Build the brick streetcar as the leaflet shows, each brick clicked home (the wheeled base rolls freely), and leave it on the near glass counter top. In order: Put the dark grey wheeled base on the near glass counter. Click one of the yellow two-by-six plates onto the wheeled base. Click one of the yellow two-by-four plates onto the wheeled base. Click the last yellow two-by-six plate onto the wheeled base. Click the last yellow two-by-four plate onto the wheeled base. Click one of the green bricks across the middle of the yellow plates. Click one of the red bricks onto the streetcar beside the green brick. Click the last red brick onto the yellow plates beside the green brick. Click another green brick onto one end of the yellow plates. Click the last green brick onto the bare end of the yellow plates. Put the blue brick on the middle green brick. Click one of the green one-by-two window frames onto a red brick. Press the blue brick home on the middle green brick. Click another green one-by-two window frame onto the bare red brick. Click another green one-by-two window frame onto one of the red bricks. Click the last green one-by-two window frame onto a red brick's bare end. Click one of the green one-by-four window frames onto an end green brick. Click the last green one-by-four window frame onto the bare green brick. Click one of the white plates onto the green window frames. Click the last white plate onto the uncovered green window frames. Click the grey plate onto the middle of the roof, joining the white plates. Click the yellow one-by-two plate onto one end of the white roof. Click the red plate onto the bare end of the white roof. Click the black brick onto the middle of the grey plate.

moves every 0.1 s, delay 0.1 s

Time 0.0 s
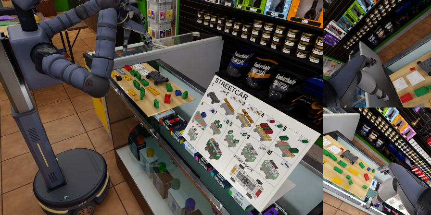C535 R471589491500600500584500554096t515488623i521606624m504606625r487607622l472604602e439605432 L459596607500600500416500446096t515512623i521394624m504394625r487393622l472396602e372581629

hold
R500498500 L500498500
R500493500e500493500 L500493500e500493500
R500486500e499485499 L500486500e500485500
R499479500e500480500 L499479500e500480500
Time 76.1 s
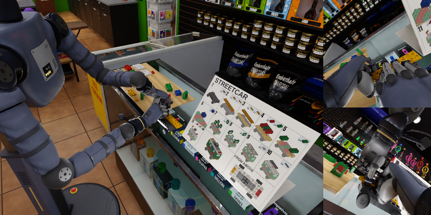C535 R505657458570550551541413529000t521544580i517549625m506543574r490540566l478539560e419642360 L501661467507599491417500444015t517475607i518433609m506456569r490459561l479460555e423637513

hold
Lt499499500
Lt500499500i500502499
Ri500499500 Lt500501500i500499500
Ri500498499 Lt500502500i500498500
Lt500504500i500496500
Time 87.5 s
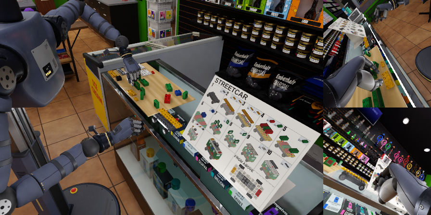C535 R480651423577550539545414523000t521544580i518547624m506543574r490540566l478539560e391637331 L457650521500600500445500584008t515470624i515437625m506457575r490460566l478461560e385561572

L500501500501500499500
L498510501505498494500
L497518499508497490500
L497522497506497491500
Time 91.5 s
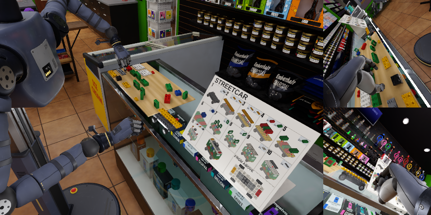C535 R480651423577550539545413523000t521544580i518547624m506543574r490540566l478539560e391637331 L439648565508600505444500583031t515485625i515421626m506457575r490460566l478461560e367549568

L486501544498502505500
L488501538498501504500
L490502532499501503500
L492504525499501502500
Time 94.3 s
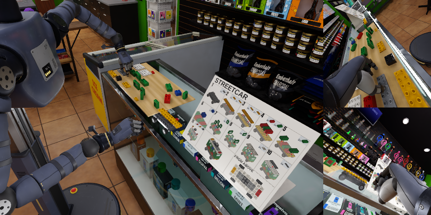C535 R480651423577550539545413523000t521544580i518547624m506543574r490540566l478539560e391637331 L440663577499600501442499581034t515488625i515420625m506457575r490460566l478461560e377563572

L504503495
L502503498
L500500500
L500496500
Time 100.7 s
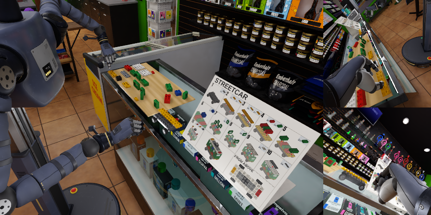C535 R480651423577550539545414523000t521544580i518547624m506543574r490540566l478539560e391636331 L413651578500600500447500585019t515477625i515429625m506457574r490460567l479461560e354553565

L500526500
L500525500e506515504
L500519500e504513503
L500513499e503509502
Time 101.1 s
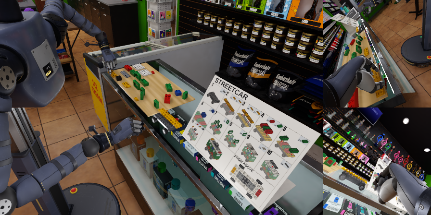C535 R480651423577550539545414523000t521544580i518547624m506543574r490540566l478539560e391637331 L414661578500600500447500585019t515477625i515429625m506457574r490460567l479461560e358558568

L499507500e502504501
Le503500501
L503500503
L506500506
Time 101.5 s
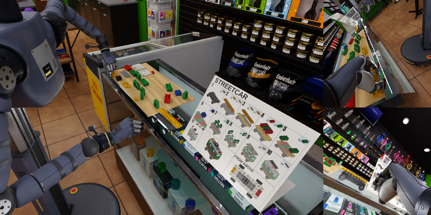C535 R480651423577550539545414523000t521544580i518547624m506543574r490540566l478539560e391637331 L413664578500600500447500585019t515477625i515429625m506457574r490460567l479461560e359560568

L507500508
L506500507r500500499l500500499
hold
hold
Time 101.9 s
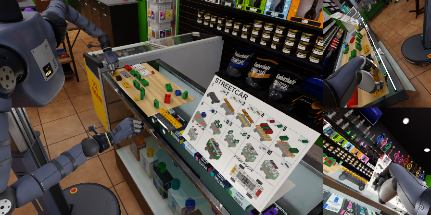C535 R480651423577550539545414523000t521544580i518547624m506543574r490540566l478539560e391637331 L416664581500600500447500585020t515477625i515429625m506457574r490460566l478461560e362562569

L499497499
L498494498
L498487498
L499478499
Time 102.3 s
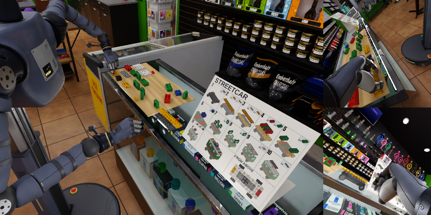C535 R480651423577550539545414523000t521544580i518547624m506543574r490540566l478539560e391637331 L416662580500600500447500585020t515477625i515429625m506457574r490460566l478461559e361561569

L500472500
L500471500
L500481500
L500493500
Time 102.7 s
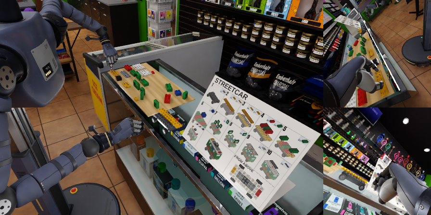C535 R480651423577550539545413523000t521544580i518547624m506543574r490540566l478539560e391637331 L416651580500600500447500585020t515477625i515429625m506457574r490460566l478461559e356557567

hold
hold
L500498500500492500500
L501496501500485500500
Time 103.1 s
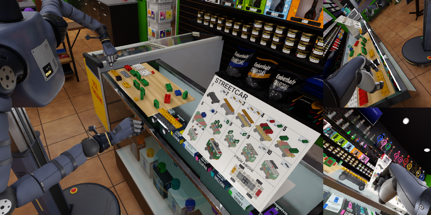C535 R480651423577550539545414523000t521544580i518547624m506543574r490540566l478539560e391637331 L416650581500600500446500584020t515477625i515429625m506457574r490460566l478461559e355556566

L501496501500481500500e483501493
L501497501499481499500e481503492
L502497503499481499500e481506492
L502499503500481500500
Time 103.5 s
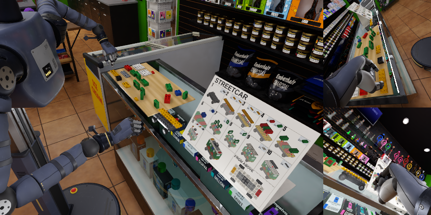C535 R480651423577550539545413523000t521544580i518547624m506543574r490540566l478539560e391637331 L416649581500600499425500567020t515477625i515429625m506457574r490460566l478461559e349556564

L503500502500481500500e486502493
L502499502500481500500e485502492
L502498502500481499500
L502499502500481499500
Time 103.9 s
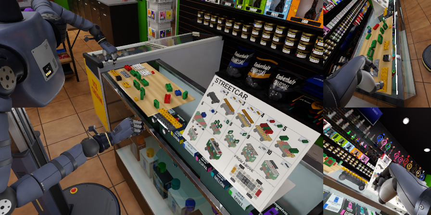C535 R480651423577550539545414523000t521544580i518547624m506543574r490540566l478539560e391637331 L417648582500600499410500543020t515477625i515429625m506457574r490460566l478461559e343557561

L502500502500481500500
L502500502500481500500
L502500502501481500500e494494495
L502500502501481499500
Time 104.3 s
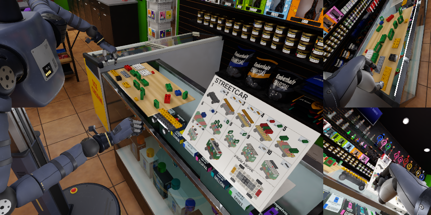C535 R480651423577550539545414523000t521544580i518547624m506543574r490540566l478539560e391637331 L418648583501600499401501516020t515477625i515429625m506457574r490460566l478461559e340554559

L502500502500481499500
L501500502500481500500
L503501502500482500500
L503501503500482500500
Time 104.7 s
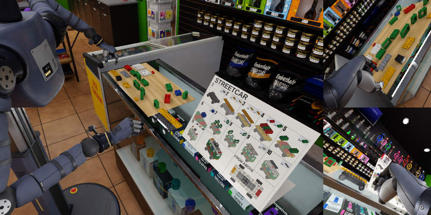C535 R480651423577550539545413523000t521544580i518547624m506543574r490540566l478539560e391636331 L419648584501600500401501487020t515477625i515429625m506457574r490460566l478461559e341549558

L503502503500481500500
L502502502501481500500
L502503501501481499500e537476506
L501504501500482499500
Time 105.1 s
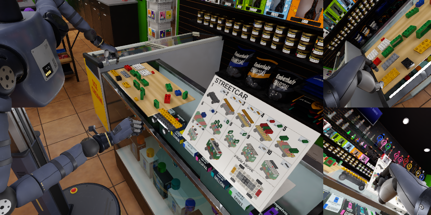C535 R480651423577550539545413523000t521544580i518547624m506543574r490540566l478539560e391637331 L420649585501600500408501460020t515477625i515429625m506457574r490460566l478461559e351539560

L501503500500489500500
L500501500
hold
hold
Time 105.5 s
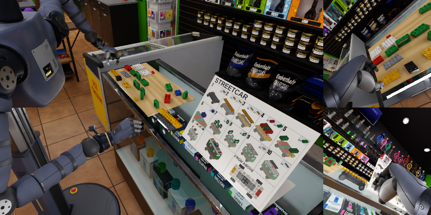C535 R480651423577550539545414523000t521544580i518547624m506543574r490540566l478539560e391637331 L421650585502600501414502449020t515477625i515429625m506457574r490460566l478461559e361533561

hold
hold
Lt500503501i500495501
Lt500514502i499484502
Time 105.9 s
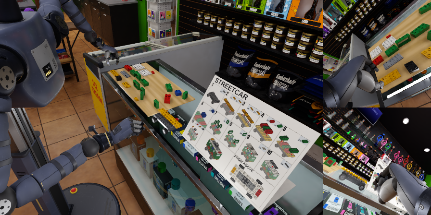C535 R480651423577550539545414523000t521544580i518547624m506543574r490540566l478539560e391637331 L420650586502600501414502449020t515478625i515428626m506457574r490460566l478461559e361534561

Lt500526500i500473500
Lt500529497i500474497
Lt500521496i501483496
Lt500511498
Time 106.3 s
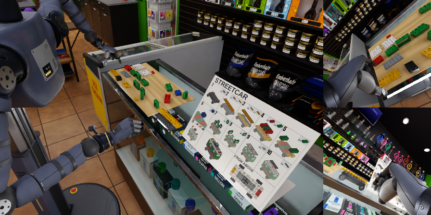C535 R480651423577550539545414523000t521544580i518547624m506543574r490540566l478539560e391637331 L420650586502600501414502449063t515506624i515399625m506457574r490460566l478461559e361534561

hold
hold
Lt501496501i500504500
Lt501488502i500512501
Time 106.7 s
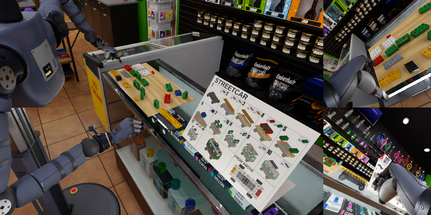C535 R480651423577550539545414523000t521544580i518547624m506543574r490540566l478539560e391637331 L420650586502600501414502449070t515512623i515398625m506457574r490460566l478461559e361534561

Lt500485500
Lt500487497i500506498
Lt500490491i500507489
Lt500488484i500510483
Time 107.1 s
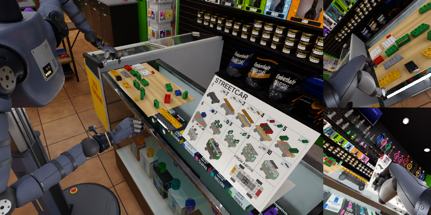C535 R480651423577550539545414523000t521544580i518547624m506543574r490540566l478539560e391637331 L420650586502600501414502449046t515495622i515411625m506457574r490460566l478461559e361534561

Lt501490486i501510484
Lt500493495i500504497
Lt500493498i501505500m500500499r500500499l501500499
Lt500498498i500501498m500499500r499500500l501500500
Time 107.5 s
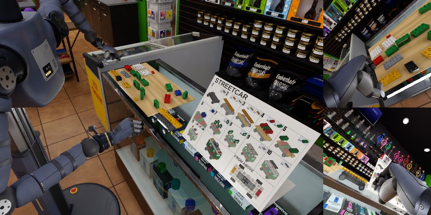C535 R480651423577550539545414523000t521544580i518547624m506543574r490540566l478539560e391637331 L420650586502600501414502449028t516483609i516423611m506457574r490460566l478461559e361534561

Lt500499497m500500501
Lt500500499i500501498m500500501r500500501l500500501
L500501500t500494499i501509498m500500499r500500499l500500499
L500508500t501487497i502515495m500500497r500500497l500500498
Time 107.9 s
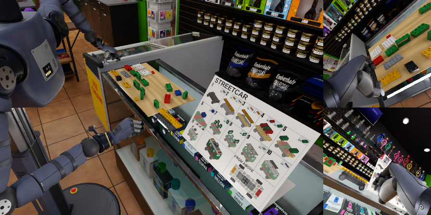C535 R480651423577550539545414523000t521544580i518547624m506543574r490540566l478539560e391637331 L420650586502600501414502449024t516480607i516425607m506456575r490460566l479461559e361534561

L500517500t500501500i500499500m500501500r500499500l500500501
L500525500500499500500i499493502m500500501r500500501l500500501
L500529500r500500502
L500529500
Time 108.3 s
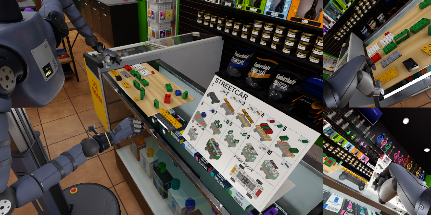C535 R480651423577550539545414523000t521544580i518547624m506543574r490540566l478539560e391637331 L420658586502600500415502448021t516479606i517428607m506457574r490460566l478461559e363539564

L500525500
L499519500
L499513500
L499507499
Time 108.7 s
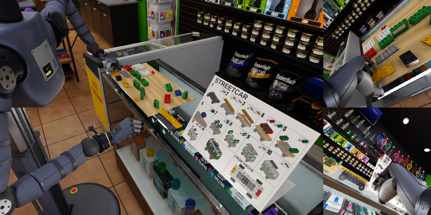C535 R480651423577550539545414523000t521544580i518547624m506543574r490540566l478539560e391637331 L420668586502600500415502448024t516480606i517426607m506456574r490460566l478461559e367547568

L500502500
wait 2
Lt501497500i501504500
Lt501496500
Li500505500
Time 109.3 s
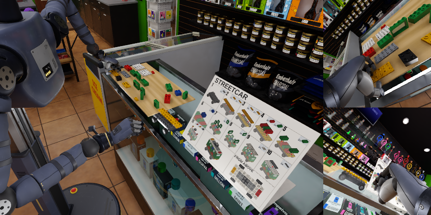C535 R480651423577550539545413523000t521544580i518547624m506543574r490540566l478539560e391637331 L420669586502600501415502448023t516480606i517427607m506456574r490460566l478461559e367549568

Lt500496501i500504501
Li500504501
Li500504500
Lt500497500
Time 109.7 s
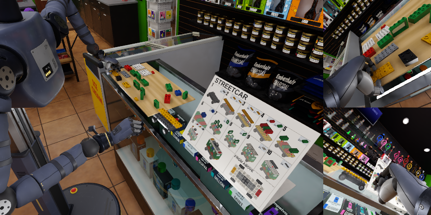C535 R480651423577550539545413523000t521544580i518547624m506543574r490540566l478539560e391637331 L420669586502600501415502448016t517475607i517432608m506456574r490460566l478461559e367549568

Lt500501500i500501500
Lt501498499i501503499m500500498r500500498l501500499
L500500500m500500497r500500497l501500498
L500496500m500500497r500500497l501500497
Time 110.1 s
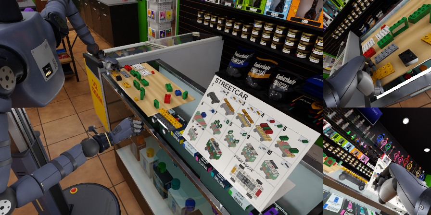C535 R480651423577550539545413523000t521544580i518547624m506543574r490540566l478539560e391637331 L420669586502600501415502448016t517476606i517433608m506456574r490460566l478461559e367549568

L500490500m500500497r500500497
L500484501i500503499m500500497r500499498l500499498
L500473500i500503500r500499498
L500466500t500499500
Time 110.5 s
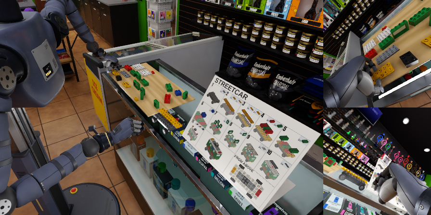C535 R480651423577550539545414523000t521544580i518547624m506543574r490540566l478539560e391637331 L420665586501600501415501448013t517474606i518435607m506456570r490460562l479461556e366545567

L500475499
Lt500498499i500503499
hold
hold
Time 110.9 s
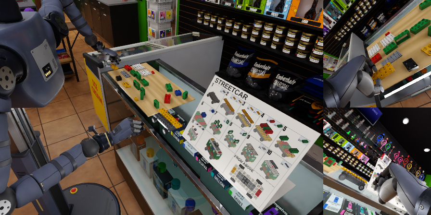C535 R480651423577550539545413523000t521544580i518547624m506543574r490540566l478539560e391637331 L420655585501600501415502448013t518474607i518435608m506456569r490459561l478460555e364537564

hold
hold
L500498499i500502499
L500497500t499502500i500497499m500500502r500500502l501500501
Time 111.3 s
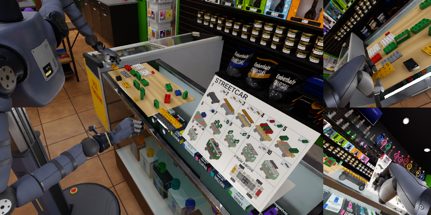C535 R480651423577550539545414523000t521544580i518547624m506543574r490540566l478539560e391637331 L420656586502600501415502448012t518473606i517435608m506456569r490459561l478460555e364537564

L500497500t499506501i499492500m500500505r500501504l500500502
L500499500t499507501i499491500m500500505r500501505
Lt499506501r500500502l500500502
Lt499504500r500500501
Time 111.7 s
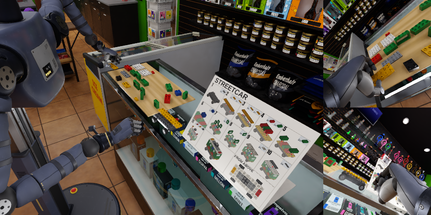C535 R480651423577550539545414523000t521544580i518547624m506543574r490540566l478539560e391637331 L420655586502600501415502448021t517478607i517429608m506456573r490460565l478460557e364536563

Lt499502499
Ll500501501
Lt500500499
Lt501500499
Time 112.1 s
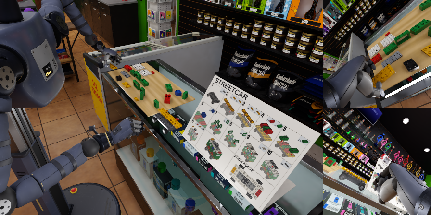C535 R480651423577550539545414523000t521544580i518547624m506543574r490540566l478539560e391637331 L420655586502600501415502448026t516482606i516426608m506456574r490460566l478460559e364537563

Lt502499500l501500501
hold
Lt501499500
hold
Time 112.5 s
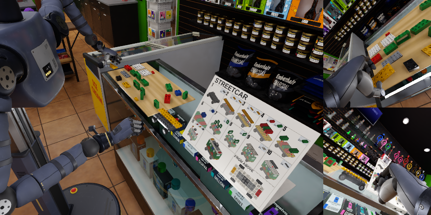C535 R480651423577550539545414523000t521544580i518547624m506543574r490540566l478539560e391637331 L420655586502600501415502448025t518481606i516426608m506456574r490460566l479461560e364537563

hold
hold
L500507503t499500500
L500514505
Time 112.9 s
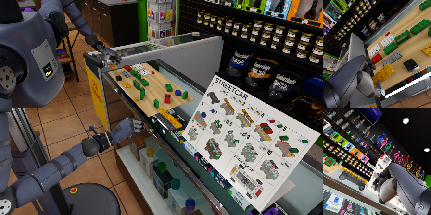C535 R480651423577550539545414523000t521544580i518547624m506543574r490540566l478539560e391637331 L420655586502600501415502448024t518480606i516426608m506456574r490460566l479461560e364537563

L501518505
L501519504t499499500
L501520502
L500519500501500500500e503518506
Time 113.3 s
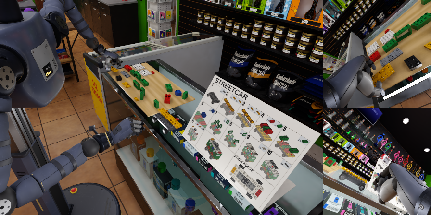C535 R480651423577550539545414523000t521544580i518547624m506543574r490540566l478539560e391637331 L421662588502600500415502448024t517480606i516426608m506456574r490460566l479461560e365543566

L499516500
L499511500
L500506500t500501500
L500504500t500501501
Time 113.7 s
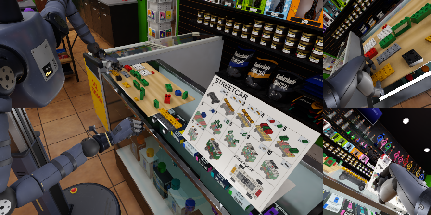C535 R480651423577550539545413523000t521544580i518547624m506543574r490540566l478539560e391637331 L420668588502600501415502448023t516479605i516426608m506456574r490460566l479461560e366549568

hold
hold
hold
L500499500
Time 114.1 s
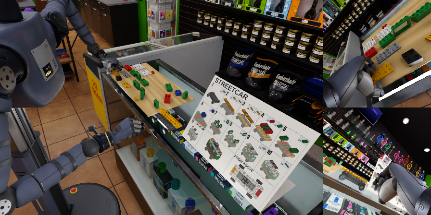C535 R480651423577550539545414523000t521544580i518547624m506543574r490540566l478539560e391637331 L420669588502600501415502448024t516480606i517426607m506456574r490460566l479461560e367549568

L500497500
L499497501500497500500
L496499500500493500500
L497502500
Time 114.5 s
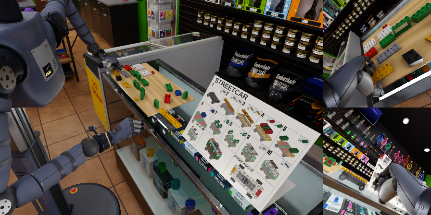C535 R480651423577550539545414523000t521544580i518547624m506543574r490540566l478539560e391637331 L420668588501600501415502447024t516480606i516426607m506456574r490460566l479461560e367548568

L499503500
L500503500
hold
hold
Lt501496500i500505500
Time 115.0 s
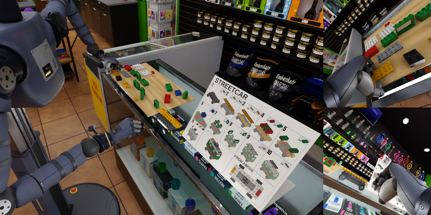C535 R480651423577550539545413523000t521544580i518547624m506543574r490540566l478539560e391637331 L419669588502600501418502443024t516480606i517426607m506456574r490460566l479461560e368548568

hold
hold
Lt501497500i501505500
hold
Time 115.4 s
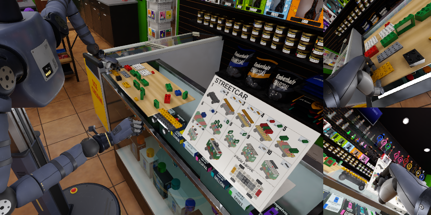C535 R480651423577550539545414523000t521544580i518547624m506543574r490540566l478539560e391637331 L419669588501600501418502443018t517477606i517431607m506456574r490460566l479461560e368548568

Lt500498501
Li500500501
Lt500499500i500502500m500500499r500499499l500500499
L499500500i500503499m500500497r500500498l500500497
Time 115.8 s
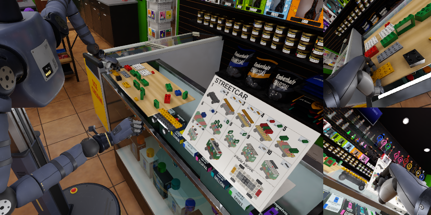C535 R480651423577550539545413523000t521544580i518547624m506543574r490540566l478539560e391637331 L420669588501600501418502443016t517475606i518432608m506456574r490460566l479461560e368548568

L499498500t500499499i500504499r500500497
L500493501m500500497r500500497l501500497
L500487501t500498500m500500497l501499498
L500478500r500499498
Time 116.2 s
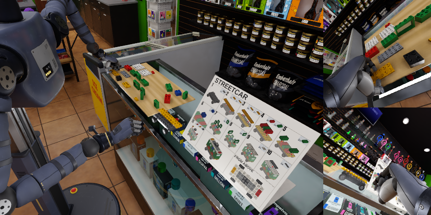C535 R480651423577550539545414523000t521544580i518547624m506543574r490540566l478539560e391637331 L419667588501600501418502443015t517475606i517434608m506456570r490460563l479461556e367547568

L500467499
L500470500l500500499e498473490
L501484500
hold
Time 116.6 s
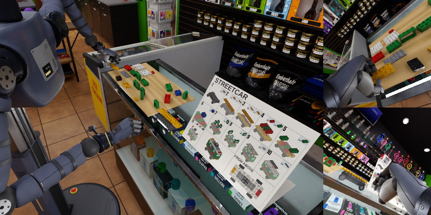C535 R480651423577550539545413523000t521544580i518547624m506543574r490540566l478539560e391636331 L419656588501600502418502443015t517475607i517434608m506456569r491459561l479460555e365537564

hold
hold
hold
L499499499
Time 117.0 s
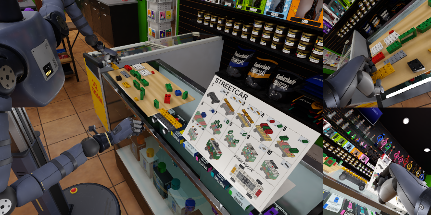C535 R480651423577550539545414523000t521544580i518547624m506543574r490540566l478539560e391636331 L420656588501600501418502443015t517475607i517433608m506456569r491459561l479460555e366536564

L499499499
hold
hold
L500496500500506500500
L500492500500512500500
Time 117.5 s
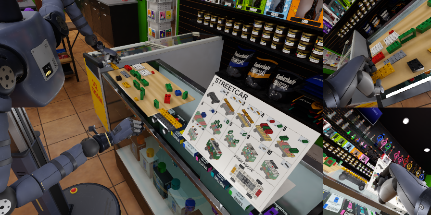C535 R480651423577550539545414523000t521544580i518547624m506543574r490540566l478539560e391636331 L419655588501600501418502443015t517475607i517433608m506456569r491459561l479460555e366536564

L499491500500516499500
L499493500500517500500
L499496500500517500500
L499497501500517500500e455540489
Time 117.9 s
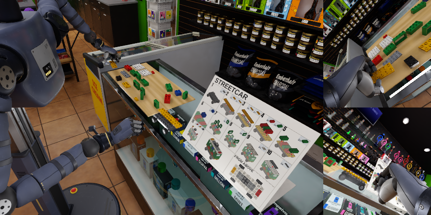C535 R480651423577550539545413523000t521544580i518547624m506543574r490540566l478539560e391636331 L419652588502600501408502462015t517475607i517433608m506456569r491459561l479460555e353541561

L501496500500518500500
L501495499500518500500
L501495499500518500500
L501495499499518500500
